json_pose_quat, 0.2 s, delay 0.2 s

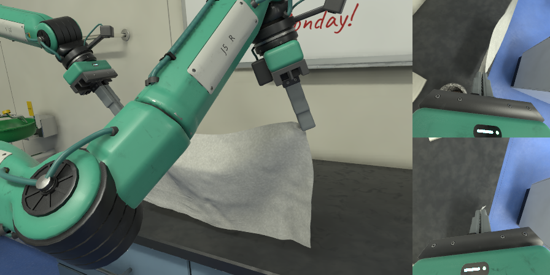R 394 -792 1108, 13 -30 -94, -91 -40 0, 1. L 406 -379 1108, 13 -57 -81, -97 -24 1, 2. Camera -113 -935 1228, 81 52 -26, 52 -85 -8
{"right": {"position": [0.394, -0.792, 1.108], "rotation": [0.093, 0.826, -0.538, 0.140], "gripper": 0.001}, "left": {"position": [0.406, -0.379, 1.108], "rotation": [0.195, 0.749, -0.587, 0.239], "gripper": 0.002}}

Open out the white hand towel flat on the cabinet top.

{"right": {"gripper": 0.000}, "left": {"position": [0.406, -0.379, 1.109], "gripper": 0.000}}
